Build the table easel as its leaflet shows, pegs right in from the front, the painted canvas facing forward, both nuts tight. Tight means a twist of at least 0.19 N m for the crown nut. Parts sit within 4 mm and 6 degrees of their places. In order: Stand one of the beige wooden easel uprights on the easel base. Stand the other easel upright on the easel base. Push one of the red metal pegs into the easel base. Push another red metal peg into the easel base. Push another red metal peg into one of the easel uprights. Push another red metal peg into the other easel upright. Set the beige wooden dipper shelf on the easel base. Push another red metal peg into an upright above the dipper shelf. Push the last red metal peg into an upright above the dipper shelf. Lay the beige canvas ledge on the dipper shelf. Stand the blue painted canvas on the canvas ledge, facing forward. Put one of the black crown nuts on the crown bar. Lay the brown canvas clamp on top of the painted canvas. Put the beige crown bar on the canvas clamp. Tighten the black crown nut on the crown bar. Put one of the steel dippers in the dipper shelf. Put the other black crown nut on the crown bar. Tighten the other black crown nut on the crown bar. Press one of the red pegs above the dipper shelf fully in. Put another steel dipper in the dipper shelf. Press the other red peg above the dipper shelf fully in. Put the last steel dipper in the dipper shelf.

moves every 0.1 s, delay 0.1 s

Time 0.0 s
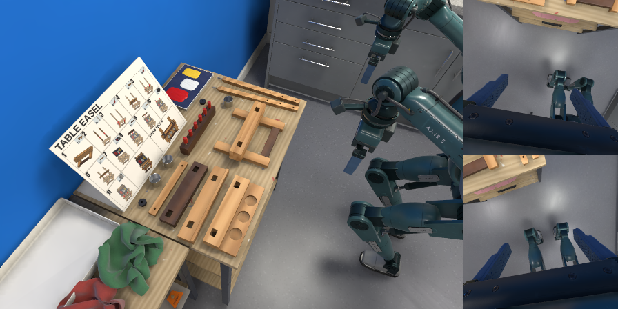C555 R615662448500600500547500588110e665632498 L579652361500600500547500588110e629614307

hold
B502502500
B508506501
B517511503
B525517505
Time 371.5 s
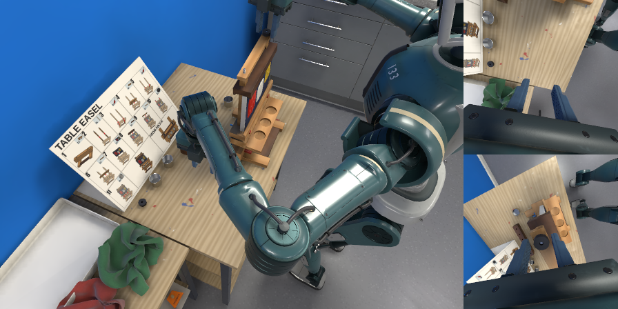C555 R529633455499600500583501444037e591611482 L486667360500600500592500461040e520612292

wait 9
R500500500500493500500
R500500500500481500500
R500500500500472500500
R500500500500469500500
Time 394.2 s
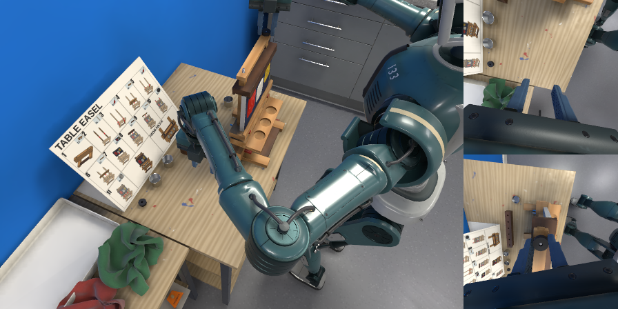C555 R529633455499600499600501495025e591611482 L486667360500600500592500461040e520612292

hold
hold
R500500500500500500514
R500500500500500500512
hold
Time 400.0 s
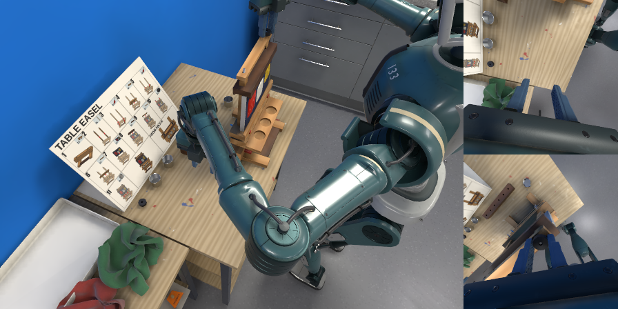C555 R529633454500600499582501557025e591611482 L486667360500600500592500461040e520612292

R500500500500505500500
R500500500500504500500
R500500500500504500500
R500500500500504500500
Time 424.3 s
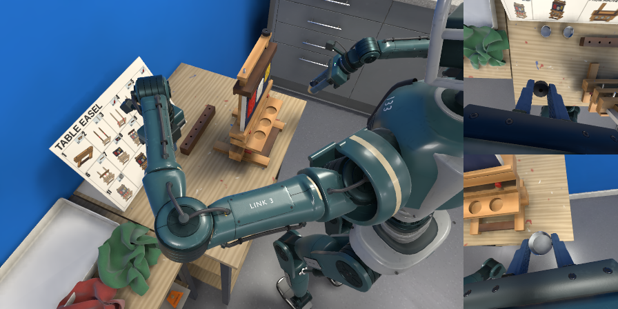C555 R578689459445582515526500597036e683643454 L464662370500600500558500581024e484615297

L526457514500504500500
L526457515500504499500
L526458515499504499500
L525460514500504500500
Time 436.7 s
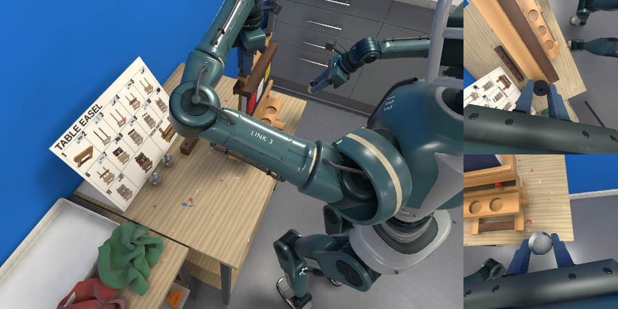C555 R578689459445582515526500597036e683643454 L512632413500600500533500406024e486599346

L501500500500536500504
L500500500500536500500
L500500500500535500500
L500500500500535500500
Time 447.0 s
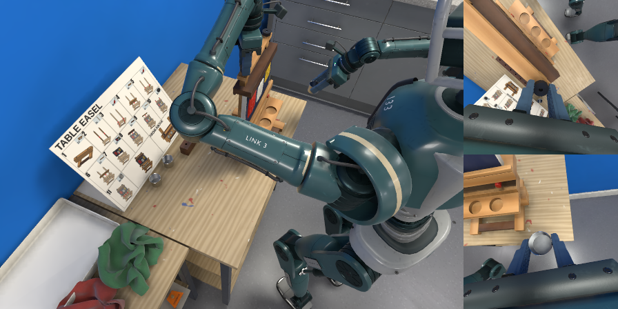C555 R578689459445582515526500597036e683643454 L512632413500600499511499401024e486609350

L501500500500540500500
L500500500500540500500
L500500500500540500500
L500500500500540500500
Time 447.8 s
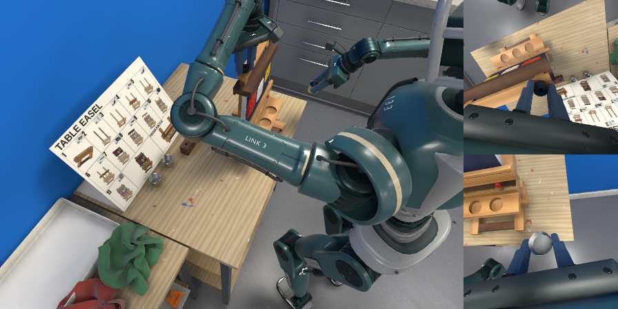C555 R578689459445582515526500597036e683643454 L513632413499600499411499454024e486611352

L500500500500531500500
L500500500500515500500
hold
hold
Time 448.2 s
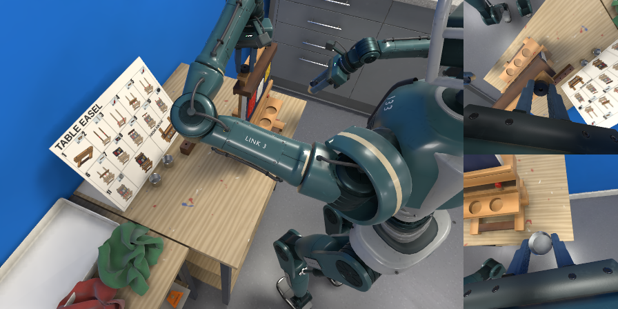C555 R578689459445582515526500597036e683643454 L513632413499600500401499488024e486611352

L500500500500500500515
hold
hold
hold
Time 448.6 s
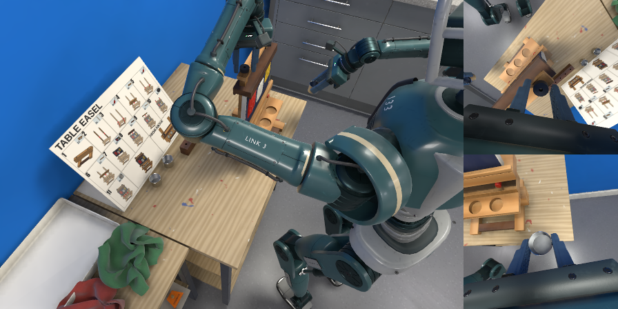C555 R578689459445582515526500597036e683643454 L513632413499600500401499488039e486611352

hold
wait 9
L500500500500493500500
L500500500500481500500
L500500500500472500500
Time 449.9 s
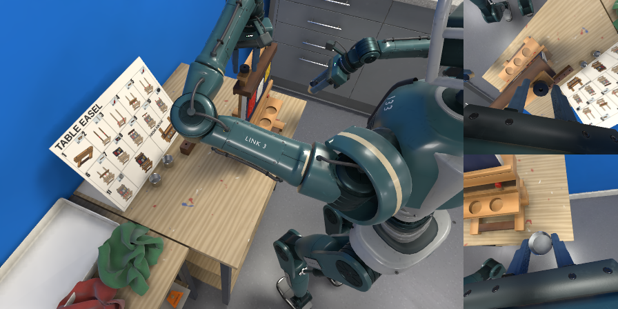C555 R578689459445582515526500597036e683643454 L513632413499600500403499475039e486611351

L500500500500469500500
L500500500500469500500
L500500500500469500500
L500500500500469500500
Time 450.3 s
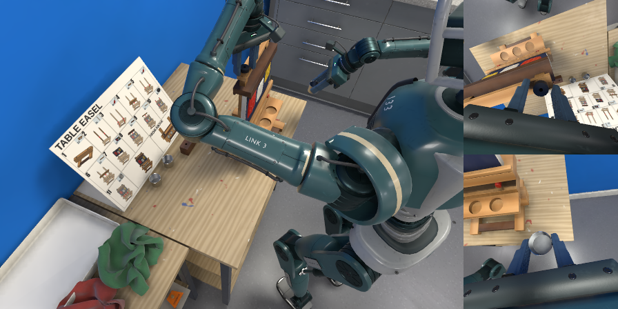C555 R578689459445582515526500597036e683643454 L513632413499600499421499439039e486610351

L500500500500469500500
L500500499500470500500
L500500500500470500500
L500500500500469500500
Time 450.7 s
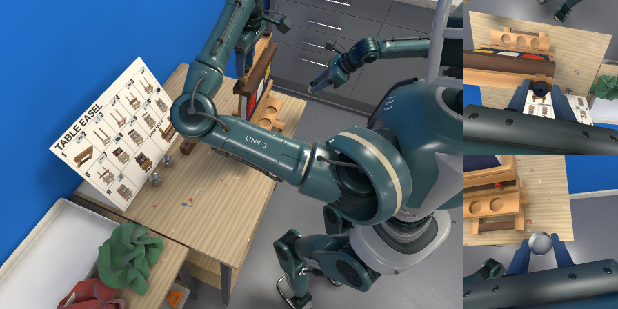C555 R578689459445582515526500597036e683643454 L513632413500600499457499410039e486610351

L500500500500469500500
L500500500500469500500
L500500501500469500500
L500500501500469500500
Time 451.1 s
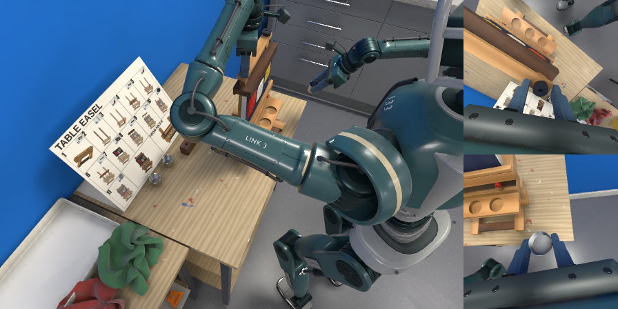C555 R578689459445582515526500597036e683643454 L513632413500600499502499400039e486610351

L501500500500469500500
L501500500500469500500
L500500500500470500500
L500500500500470500500
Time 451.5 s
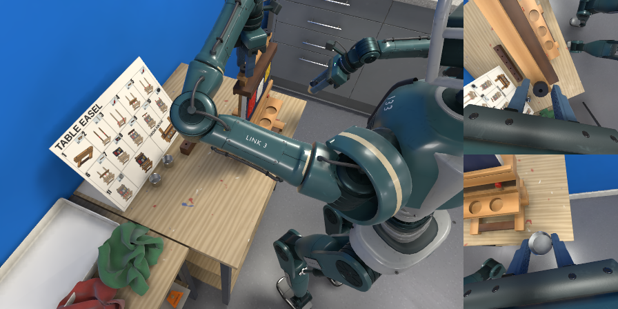C555 R578689459445582515526500597036e683643454 L513632413501600499552499414039e486609351

L500500499500469500500
L500500499500469500500
L500500499500469500500
L500500500500469500500
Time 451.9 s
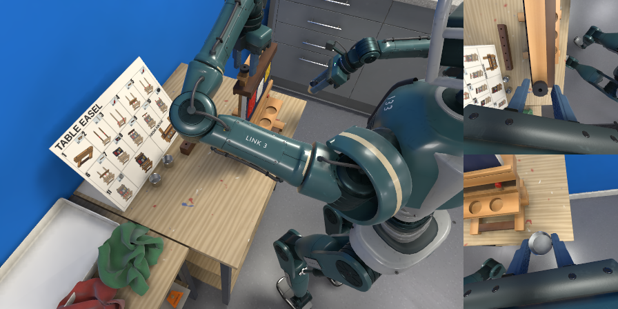C555 R578689459445582515526500597036e683643454 L512632413501600500581499442039e486609350

L500500500500469500500
L500500500500469500500
L500500500500469500500
L499499501500469500500
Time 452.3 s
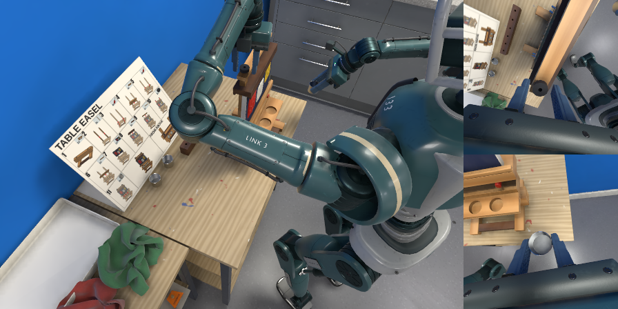C555 R578689459445582515526500597036e683643454 L512632413501600500599499485039e486608350

L499499501500477500500
L500500500500489500500
hold
hold
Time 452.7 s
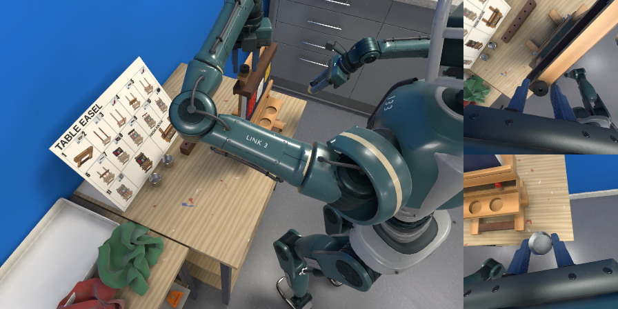C555 R578689459445582515526500597036e683643454 L512632413501600500599499513039e486608350

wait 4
L500500500500500500494
hold
hold
L500500500500500500494
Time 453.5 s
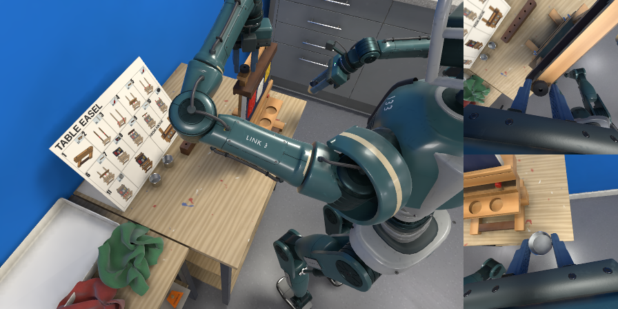C555 R578689459445582515526500597036e683643454 L512632413501600500599499512033e486608350

hold
L500500500500500500494
hold
L500500500500500500494
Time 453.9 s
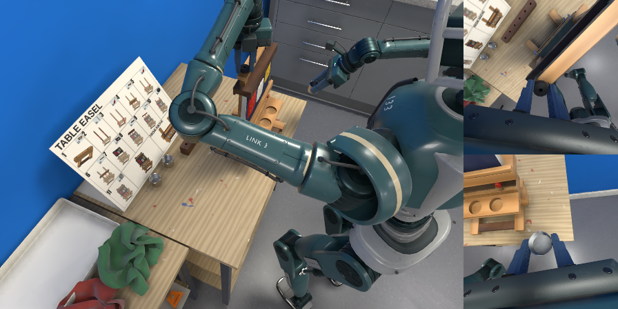C555 R578689459445582515526500597036e683643454 L512632413501600500599499512024e486608350

hold
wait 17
L501500500500509500500
L501500500500525500500
L500500500500536499500
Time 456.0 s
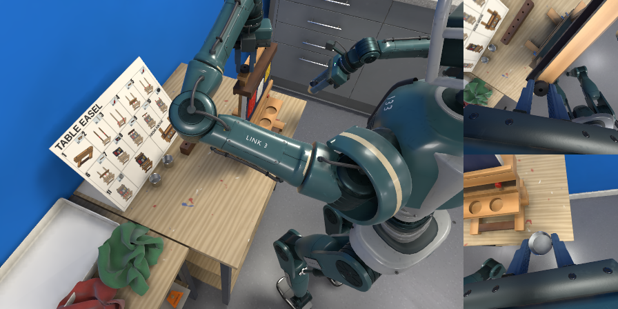C555 R578689459445582515526500597036e683643454 L512632413501600500600499495024e486608350

L500500500500539499500
L500500500500540500500
L501500500500540500500
L500500500500540499500
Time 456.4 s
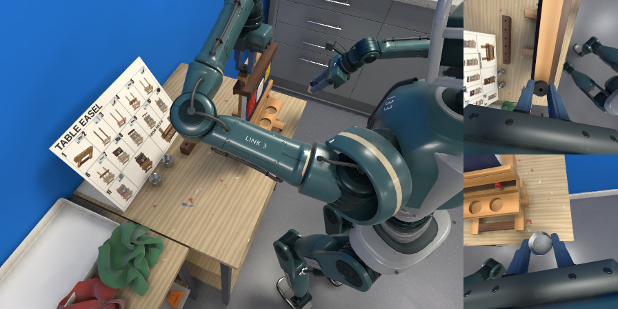C555 R578689459445582515526500597036e683643454 L512632413501600499580499440024e486610351

L500500500500540499500
L500500500500540500500
L501500500500540500500
L501500500500539500500
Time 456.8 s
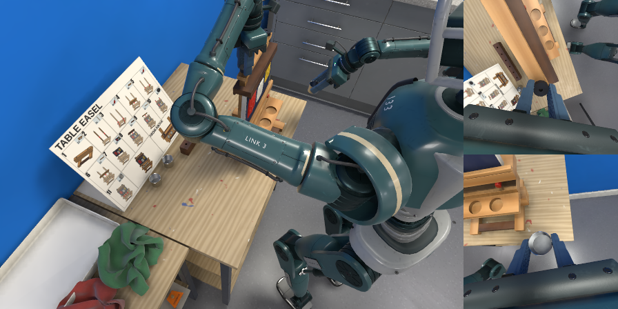C555 R578689459445582515526500597036e683643454 L512632413500600499532499405024e486611352

L500500500500540500500
L500500500500540499500
L500500500500540499500
L500500500500540500500
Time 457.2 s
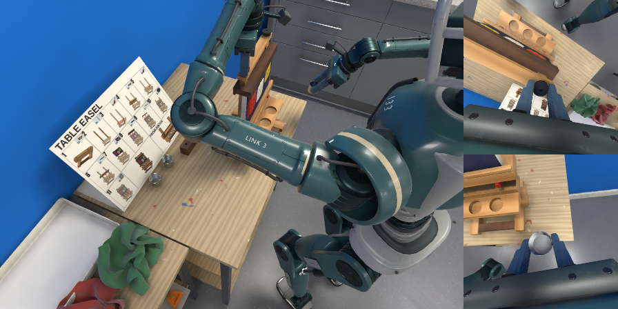C555 R578689459445582515526500597036e683643454 L513632413500600498481499402024e486610352

L500500500500540500500
L500500500500540500500
L500500500501540500500
L500500500501539500500
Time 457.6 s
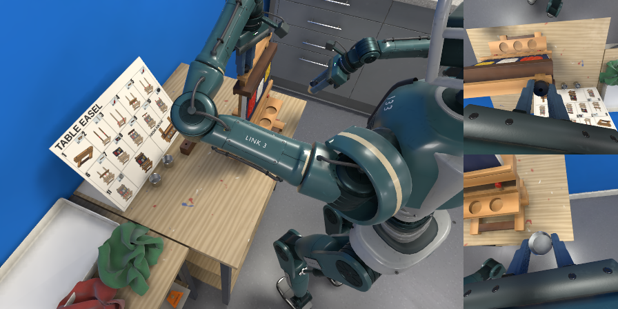C555 R578689459445582515526500597036e683643454 L513632413499600499429498430024e486610352

L500500500500539499500
L501500500500540499500
L501500500500531500500
L500500500500515500500
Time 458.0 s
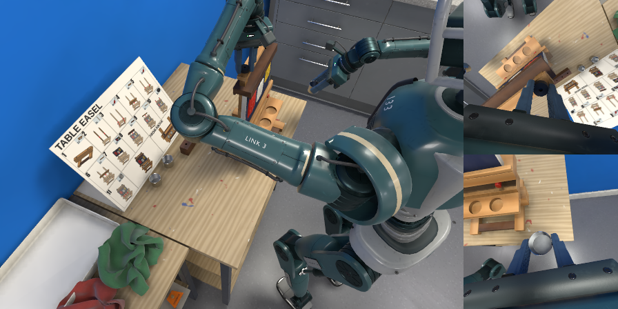C555 R578689459445582515526500597036e683643454 L513632413499600499401499484024e486611352

hold
hold
L500500500500500500515
hold
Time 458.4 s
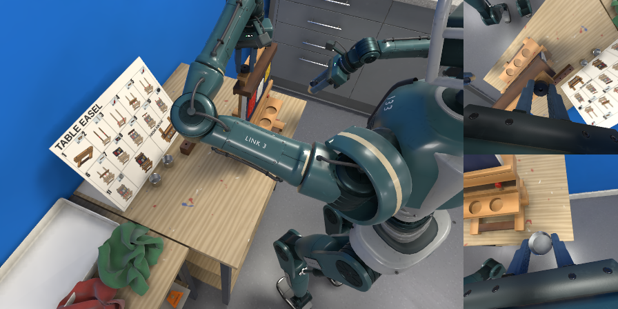C555 R578689459445582515526500597036e683643454 L513632413499600499401499487024e486611352

hold
hold
hold
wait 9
L500500500500493500500
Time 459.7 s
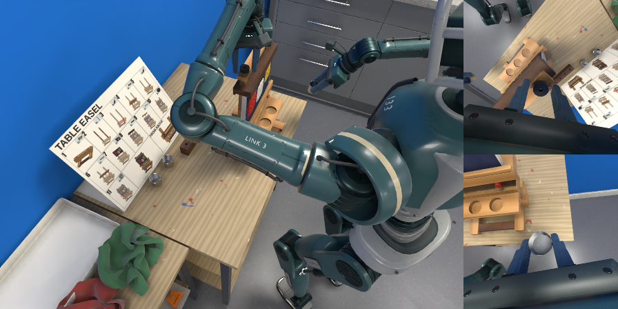C555 R578689459445582515526500597036e683643454 L513632413499600499401499488039e486611352

L500500500500481500500
L500500500500472500500
L500500500500469500500
L500500500500469500500
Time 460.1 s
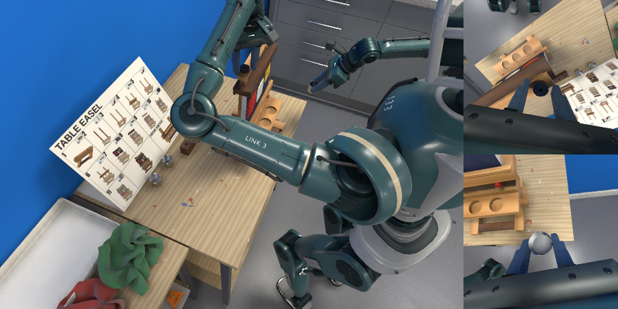C555 R578689459445582515526500597036e683643454 L513632413499600499409499458039e486610352

L500500500500469500500
L500500500500469500500
L500500500500469500500
L500500499500469500500
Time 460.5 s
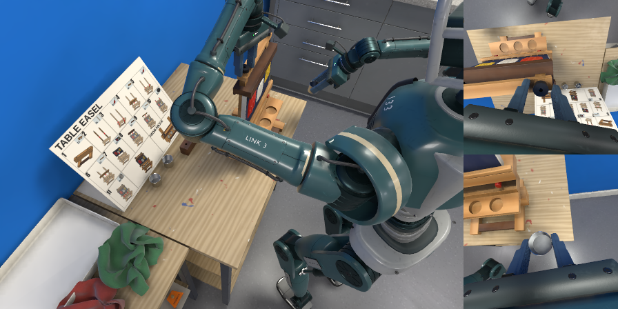C555 R578689459445582515526500597036e683643454 L513632413500600499438499422039e486610351

L500500500500470500500
L500500500500470500500
L500499500500469500500
L500499500500469500500
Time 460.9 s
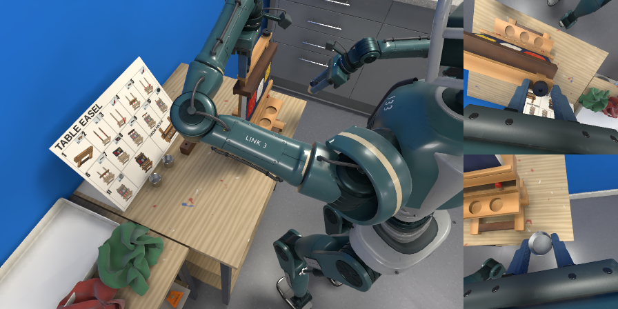C555 R578689459445582515526500597036e683643454 L513632413500600499479499402039e486610351

L500500501500469500500
L500501501500469500500
L500500500500469500500
L500500499500469500500
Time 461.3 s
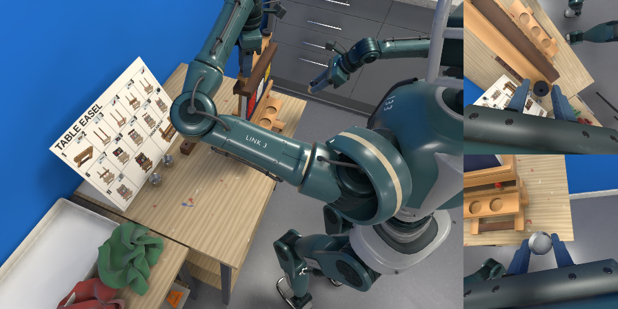C555 R578689459445582515526500597036e683643454 L512632413501600499531499405039e486609351

L501500500500469500500
L500500500500470500500
L500500500500470500500
L500500499500469500500
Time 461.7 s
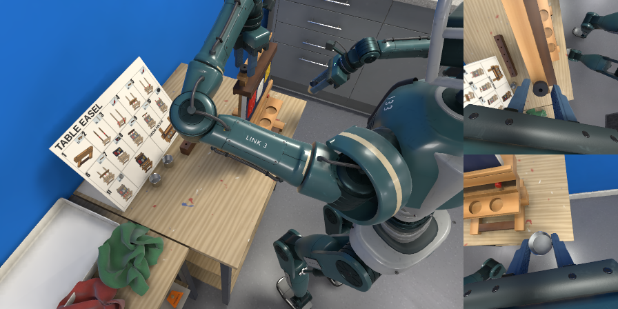C555 R578689459445582515526500597036e683643454 L512632413501600499566499425039e486609350

L500500500500469500500
L500500500500469500500
L500500500500469500500
L500500500500469500500
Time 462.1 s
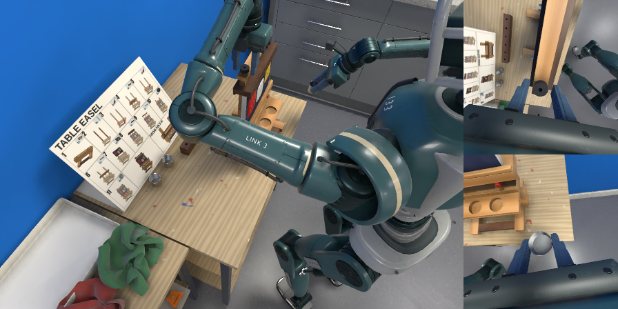C555 R578689459445582515526500597036e683643454 L512632413501600500595499468039e486608350

L500500501500470500500
L500500501500470500500
L500500500500476500500
L500500499500488500500
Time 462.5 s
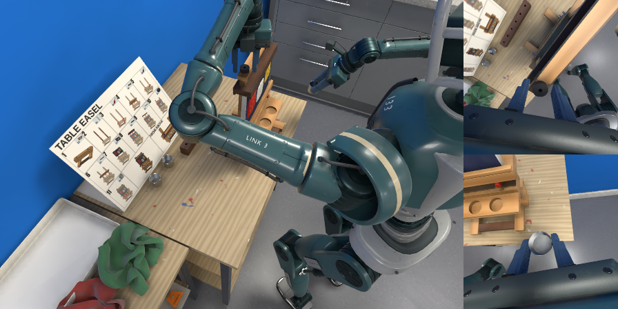C555 R578689459445582515526500597036e683643454 L512632413501600500600499507039e486608350

hold
hold
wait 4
L500500500500500500494
hold
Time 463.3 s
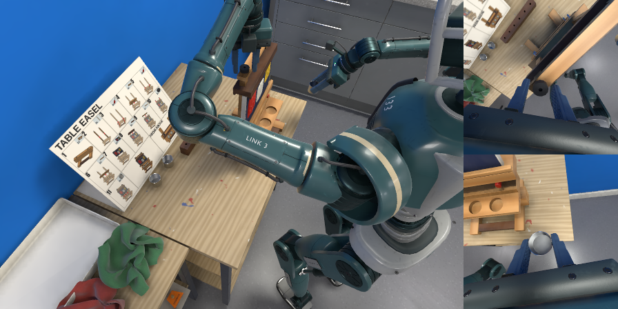C555 R578689459445582515526500597036e683643454 L512632413501600501599499512039e485608349

hold
L500500500500500500494
hold
L500500500500500500494
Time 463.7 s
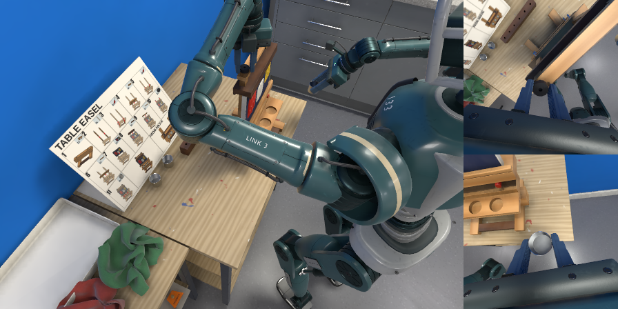C555 R578689459445582515526500597036e683643454 L512632413501600501599499512027e485608349

hold
L500500500500500500494
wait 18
L500500500500509500500
L500500500500525500500
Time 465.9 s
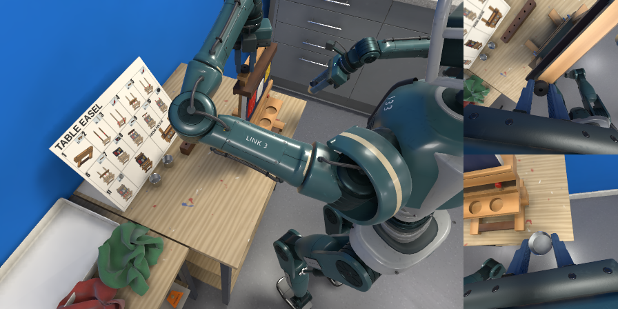C555 R578689459445582515526500597036e683643454 L512632413501600500600499507024e485608349

L500500500500536500500
L500500500500539500500
L500500500500540500500
L500500500500540500500
